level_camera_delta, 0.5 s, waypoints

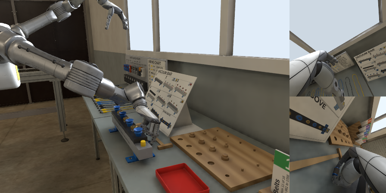R -8 414 871, -24 91 -35, 82 0 -58, 13, tips 15 31 134, 17 72 136, 7 47 80, -11 44 72. L -159 -91 1338, 0 100 0, -84 0 -54, 104, tips 9 10 133, 25 -112 135, 6 -113 135, -11 -113 131. Camera 415, -1 24 97, 100 5 0

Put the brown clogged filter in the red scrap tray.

R500500500500500500487t501514496i502486496m500500497r500500497 L500500500
